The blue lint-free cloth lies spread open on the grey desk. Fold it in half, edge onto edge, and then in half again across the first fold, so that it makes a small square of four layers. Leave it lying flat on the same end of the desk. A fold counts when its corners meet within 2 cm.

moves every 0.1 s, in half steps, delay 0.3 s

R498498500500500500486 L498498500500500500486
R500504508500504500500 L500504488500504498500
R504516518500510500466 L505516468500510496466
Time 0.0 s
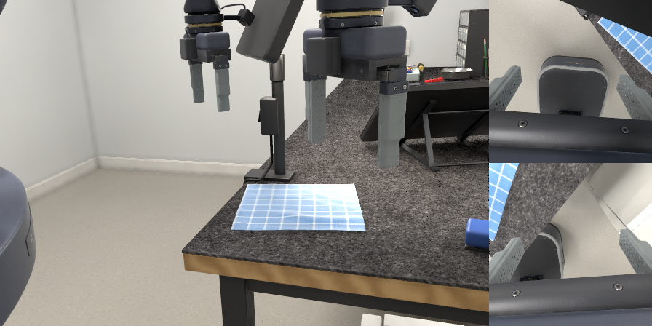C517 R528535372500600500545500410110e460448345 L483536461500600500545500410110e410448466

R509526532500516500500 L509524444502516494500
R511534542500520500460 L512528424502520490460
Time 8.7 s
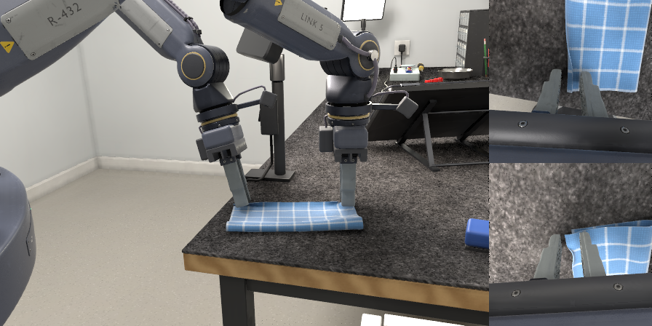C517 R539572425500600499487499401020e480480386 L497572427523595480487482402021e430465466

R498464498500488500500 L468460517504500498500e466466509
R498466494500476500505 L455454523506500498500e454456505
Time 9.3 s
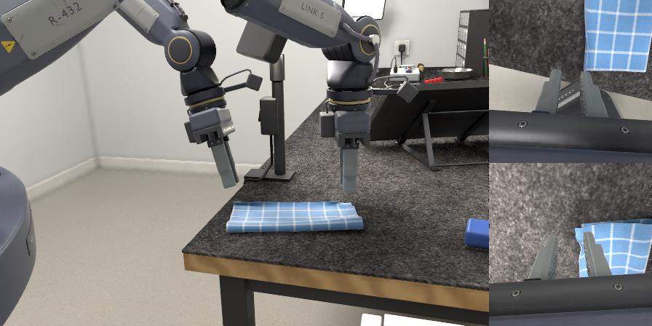C517 R540565427500600500499500400028e479477384 L489563435525595483487486402021e418455470

R497486478502442502500 L413458540510498500500
R497490478504442502500 L415462540510500498500
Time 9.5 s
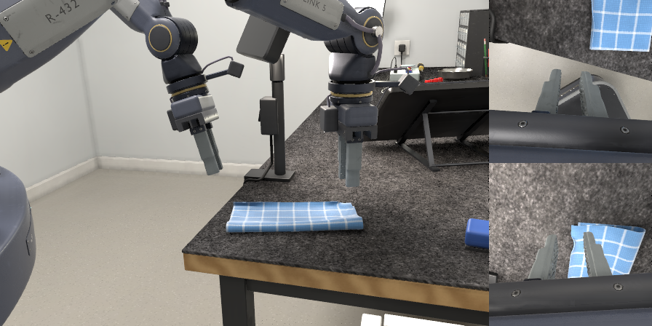C517 R540563425499600501519501402028e480476382 L481558439526596486487489401021e410448470

R497492478504442502500 L413466540510500498500
R495496478502442502500 L415472538510500500500
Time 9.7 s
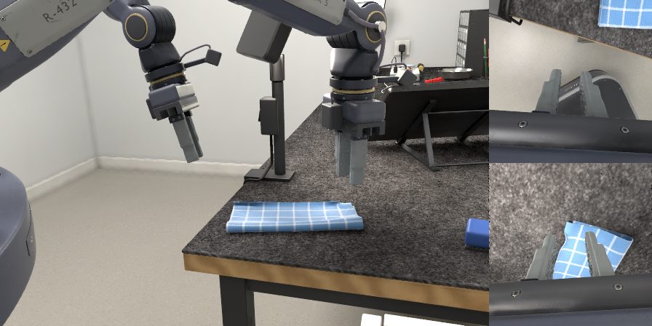C517 R540561423498600501539502408032e480475379 L472553443526596490487493401021e400444471

R496498480502442502500 L421478536510500500500
R497500478502442504504 L427482536510500498500
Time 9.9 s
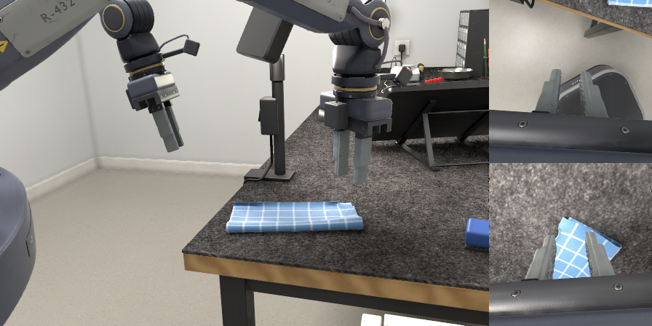C517 R540560420497600502558504418032e481475376 L464549447528596493487496401021e390440471

R497502478502442502500 L433490534510498498500
R498504482502444502500 L439496531510498500500
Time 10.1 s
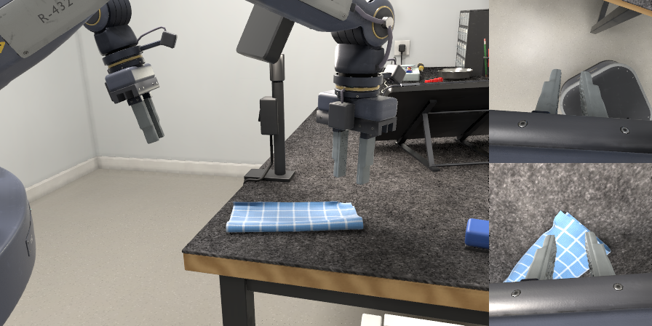C517 R539560418495600502574505433032e482475374 L455547451528596496487500401021e381438472

R496504488502450502500 L455504525508500500500
R496506490502456502504 L468510519508500500500
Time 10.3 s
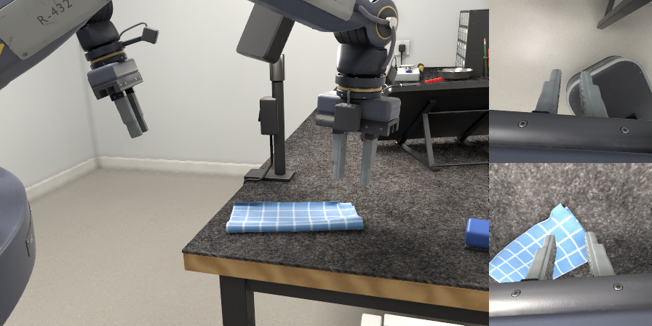C517 R539560416494600502586507450032e483475372 L447545455529596500487504401021e372436472

R496506492502466502500 L480514512
R498504494502476500500 L490512506504500498500
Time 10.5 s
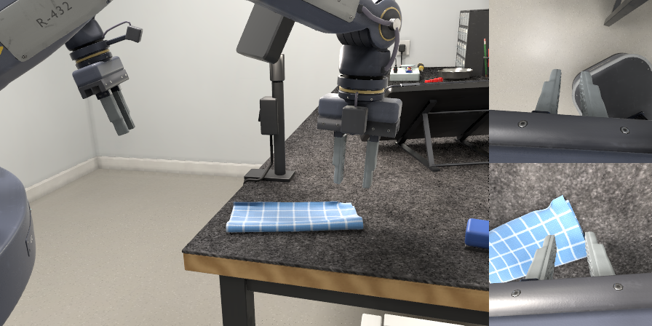C517 R539561414493600501594507468036e483476370 L441545458529596503488507401021e367436471

R500502498502488500500 L496508502
R498498500500496500500 L498502500
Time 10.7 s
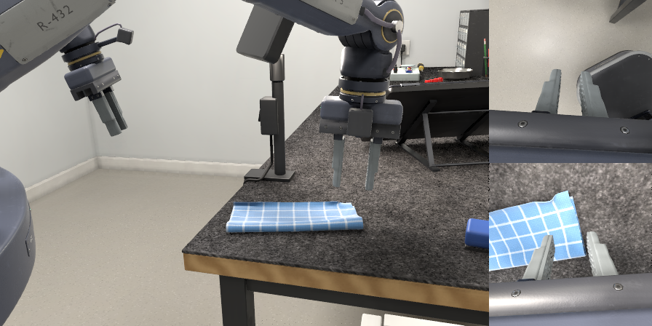C517 R539562413492600501598508483036e484477370 L439547460530595506488510401021e367436471

R498498500500500500503 L498500500
R498498500500500500500
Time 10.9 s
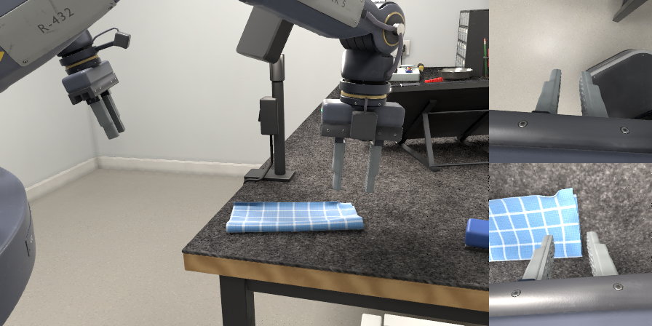C517 R539562413492600501599508490036e484477369 L438548461530595506488511401021e367436471

hold
hold
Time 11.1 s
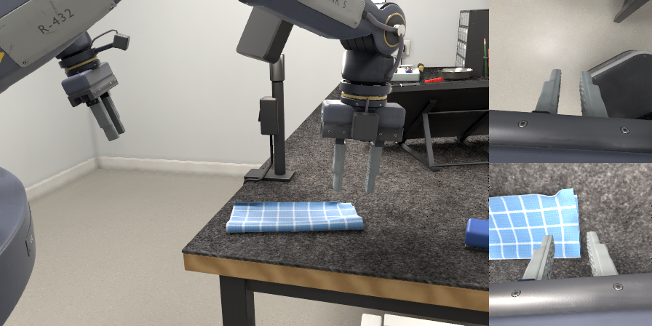C517 R539562413491600501599509491036e484477369 L438548461530595507488511401021e367436471

R498498500500500500503
R498498500500500500494
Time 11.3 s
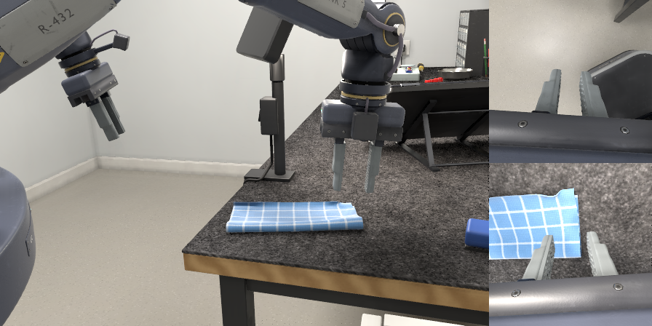C517 R539562413491600501599509491036e484477369 L438548461530595507488511401021e367436471

hold
hold
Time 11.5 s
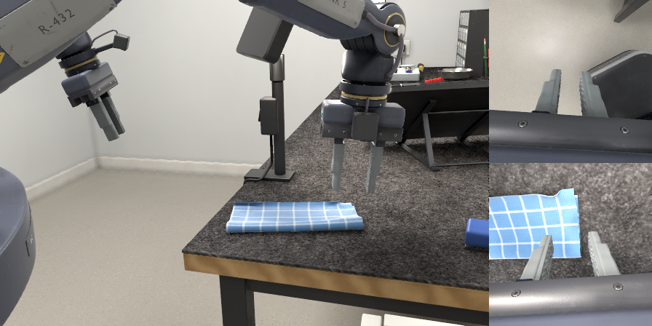C517 R539562413491600501599509491039e484477369 L438548461530595507488511401021e367436471

R498498498500500500504
hold
L500500498
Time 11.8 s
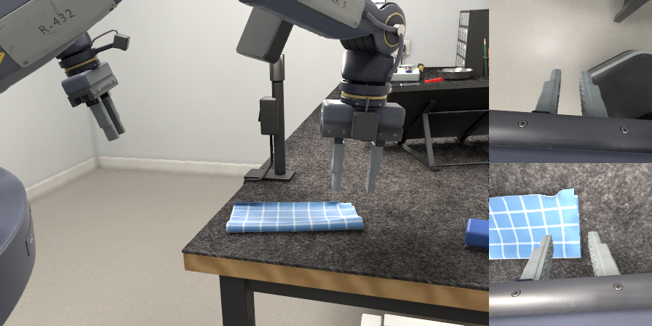C517 R539562413491600501599509491033e484477369 L438548461530595507488511401021e367436471

R500498498
hold
hold
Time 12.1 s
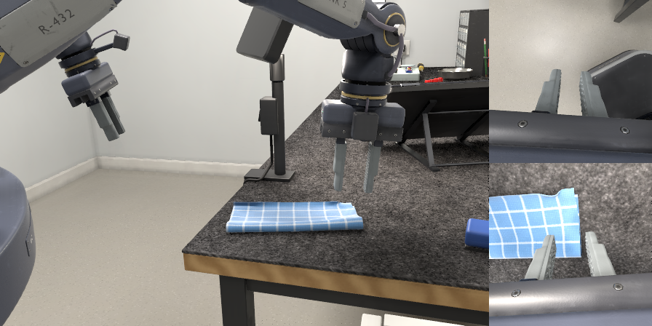C517 R539562413491600501599509491033e484477369 L438548461530595507488511401021e368436471

hold
hold
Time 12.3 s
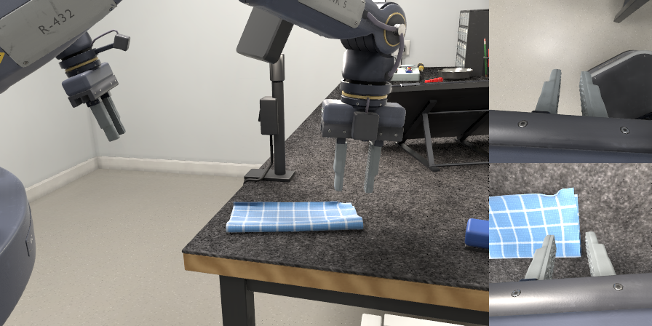C517 R539562413491600501599509491033e484477369 L438548461530595507488511401021e368436471

hold
R498514506500498498500
R498530512
R498540508500498500500
R500538502
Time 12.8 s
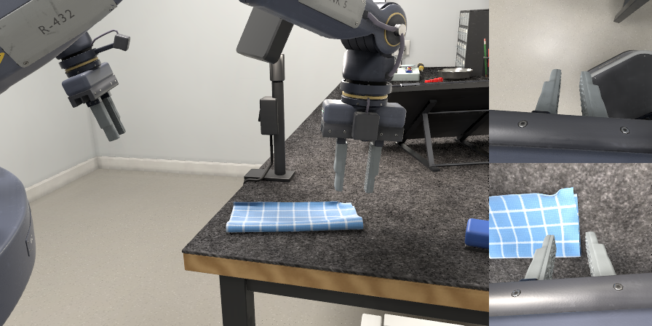C517 R539562413491600501599509491033e484478370 L438548461530595507488511401021e368436471

R500530498
R498522500500500500492
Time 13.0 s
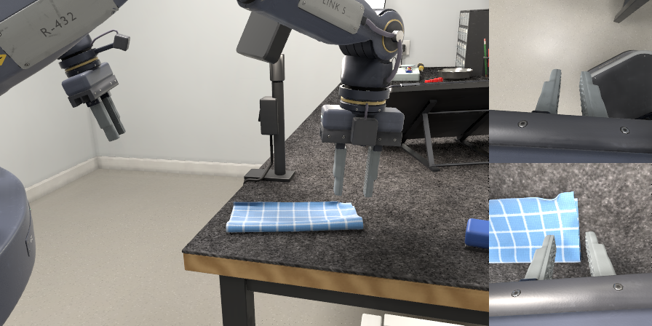C517 R539565414492600501599508492033e485479370 L438548461530595507488511401021e368436471

R498512500
R498506500500500500483
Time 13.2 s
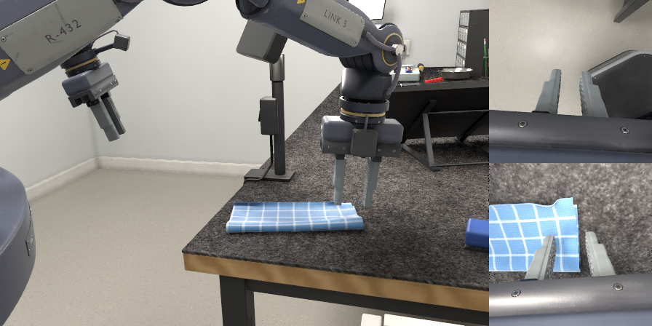C517 R539570414491600501599509492033e486482371 L438548461530595507488511401021e368436471

R496502498
R494500498500500500493
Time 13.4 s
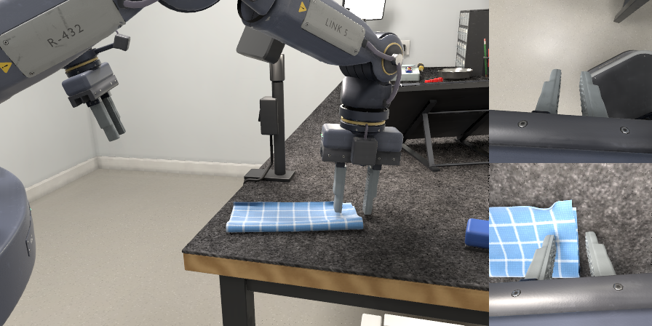C517 R539573414491600501599509492033e486483371 L438548461530595507488511401021e368436471

R490500500
R490500500500500500495
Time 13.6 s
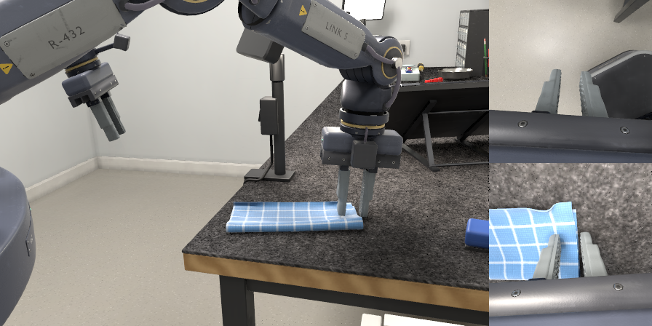C517 R539573414491600501599509492016e486483371 L438548461530595507488511401021e368436471

R488500500500500500495
R486504500
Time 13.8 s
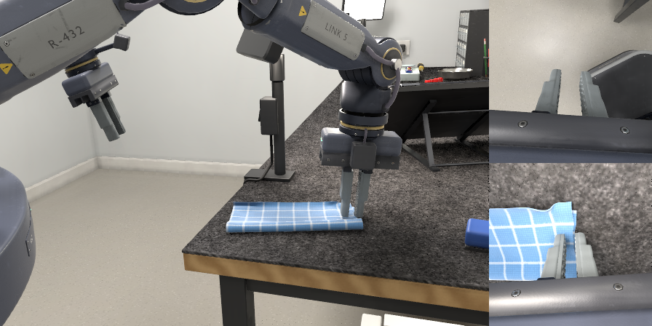C517 R539573414491600501599509492009e486482371 L438548461530595507488511401021e368436471

R486504500
R488504498
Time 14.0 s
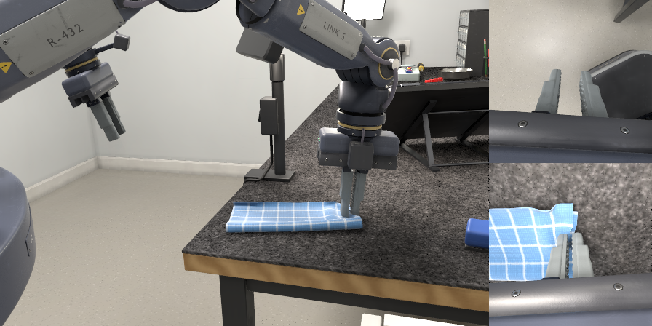C517 R538573415491600501599509492003e486482371 L438548461530595507488511401021e368436471

R490504498
R490502498
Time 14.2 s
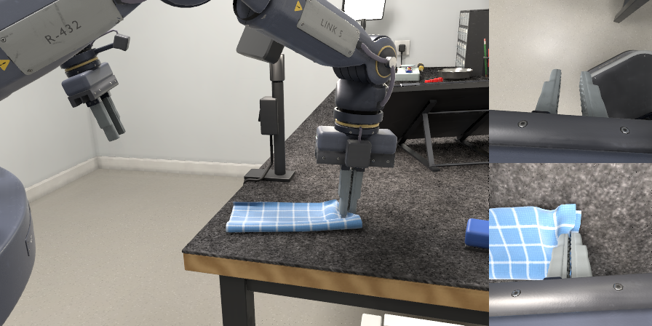C517 R537572415492600501599509492002e485480371 L438548461530595507488511401021e368436471

R490492498
R488482498
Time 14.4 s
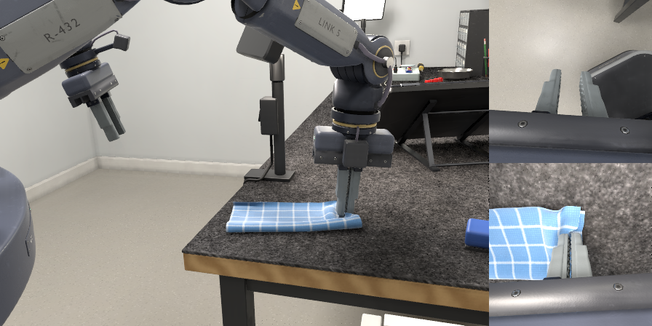C517 R536572415492600501599509492002e485480371 L438548461530595507488511401021e368436471

R484470500
R482468500
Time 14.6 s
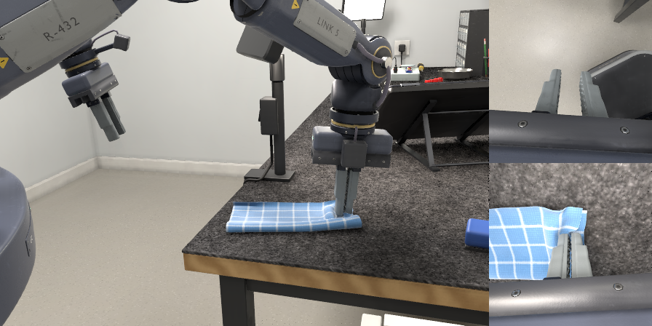C517 R535572415491600501599509492002e485479370 L438548461530595507488511401021e368436471

R488476500
R494492500
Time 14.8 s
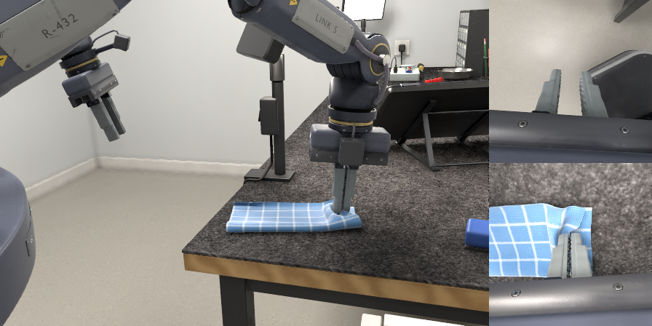C517 R534570415491600501599509492002e484477370 L438548461530595507488511401021e368436471

R498498500
hold
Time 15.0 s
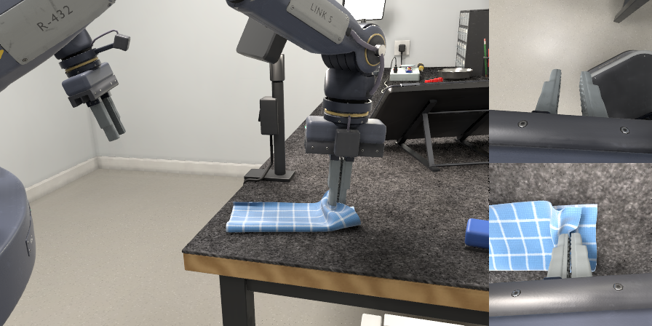C517 R532567415491600501599509492002e483475369 L438548461530595507488511401021e368436471

hold
R506510498500500502500
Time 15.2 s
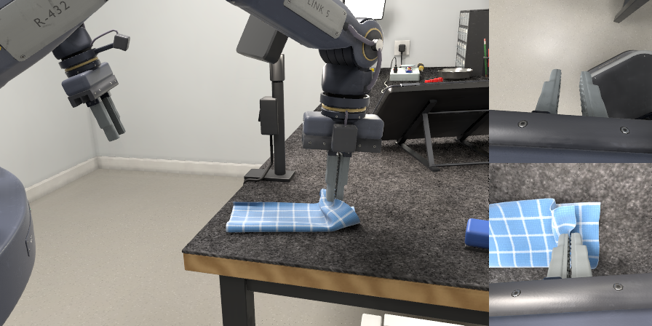C517 R532567415491600501599509492002e483475369 L438548461530595507488511401021e368436471

R514522498500500506500
R512528500
R508524500502500502511
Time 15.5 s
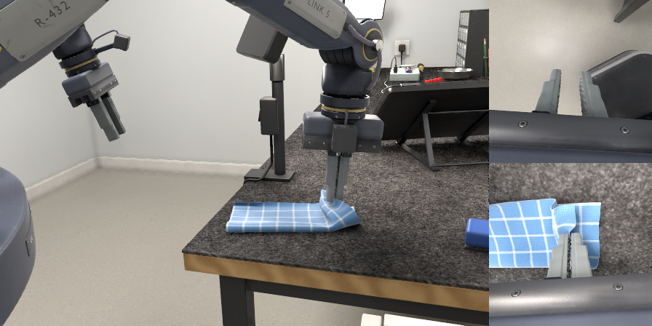C517 R532567415491600501599509492002e483476369 L438548461530595507488511401021e368436471

R502512500
R500504498500500500522
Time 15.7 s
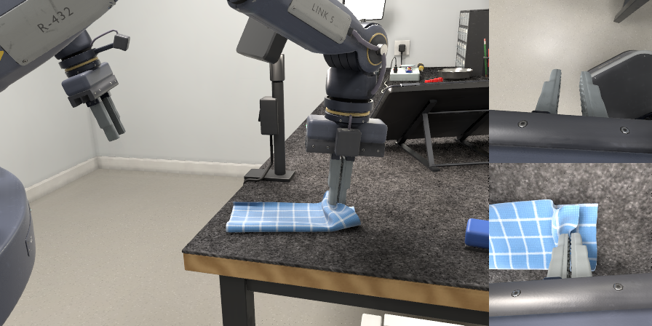C517 R534569415489599500599511492002e484478370 L438548461530595507488511401021e368436471

R502500500
R506500500500500500515
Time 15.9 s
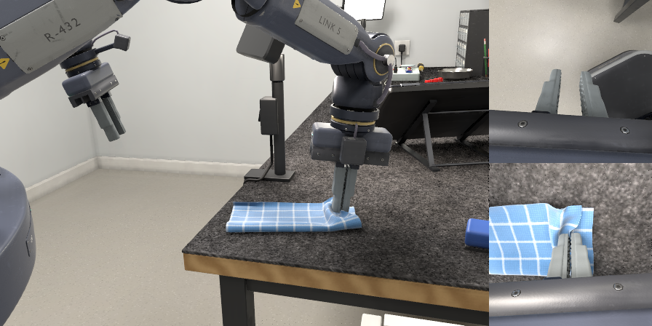C517 R535572415488599501599512492002e486481370 L438548461530595507488511401021e368436471

R510498500
R510498498
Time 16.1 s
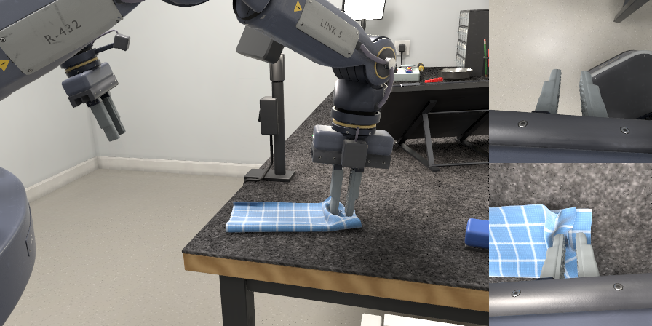C517 R535572415488599501599512492019e486481370 L438548461530595507488511401021e368436471

R510498498
R510500498
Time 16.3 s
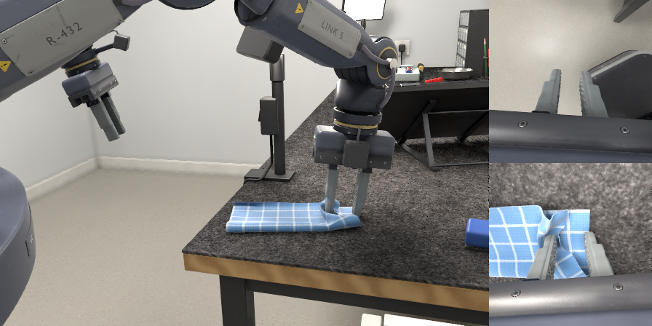C517 R536573415488599501599512492034e486482371 L438548461530595507488511401021e368436471

R508500498
R506502498
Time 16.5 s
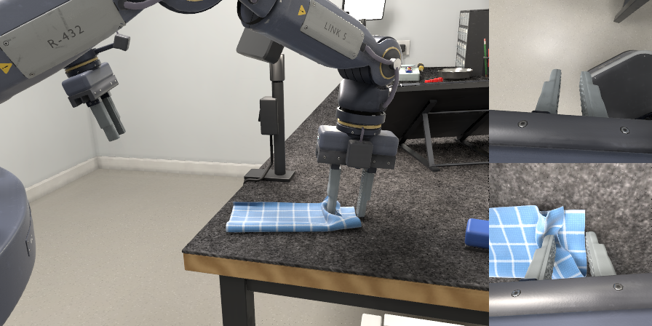C517 R537572415488599501599512492034e486482371 L438548461530595507488511401021e368436471

R502502500
R500502500
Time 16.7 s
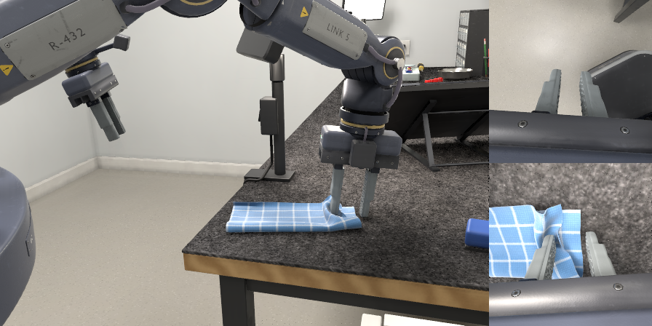C517 R538573414488599501599512492034e487484371 L438548461530595507488511401021e368436471

hold
hold
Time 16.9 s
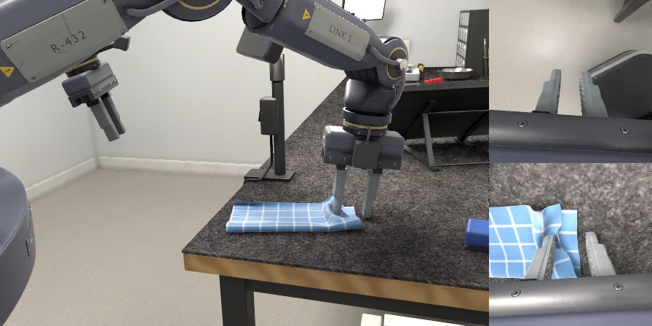C517 R539573414488599501599512492034e487484372 L438548461530595507488511401021e368436471

R500500500500500492500
R500498500500500484500
R500496498500500484500
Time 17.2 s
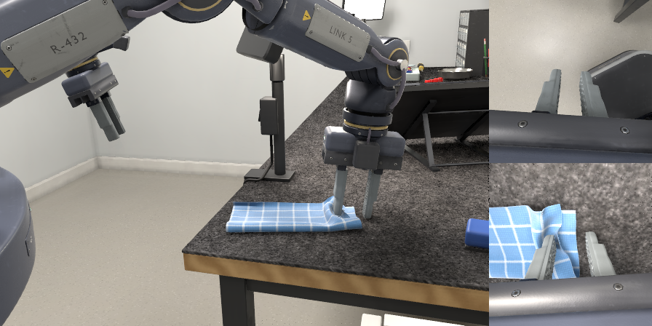C517 R539573414488599501599512492034e487485372 L438548461530595507488511401021e368436471

R504496498500500486500
R508498498498500490500
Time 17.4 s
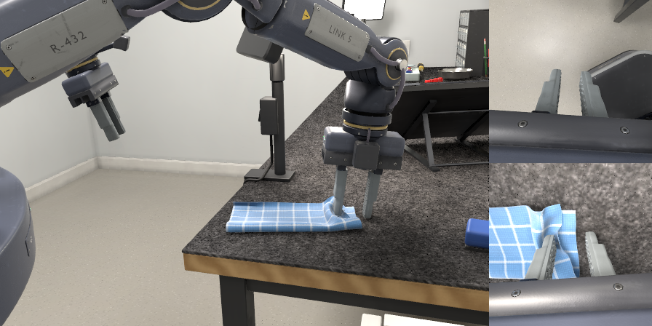C517 R539573414492600501599508492034e486482371 L438548461530595507488511401021e368436471

R512498500
R516498500
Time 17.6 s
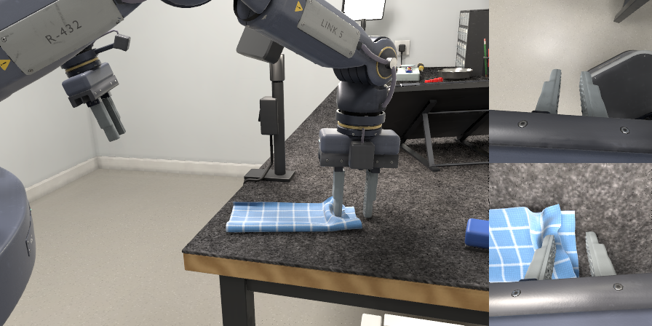C517 R539573414497600501600503492034e485479371 L438548461530595507488511401021e368436471

R516498498
R510498498
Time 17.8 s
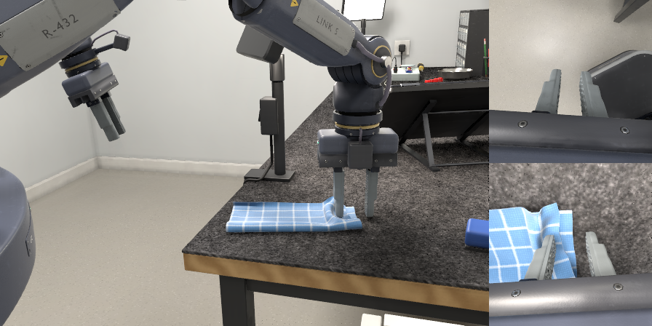C517 R541573414500600500600500492034e485479372 L438548461530595507488511401021e368436471

R506496498
R504486500
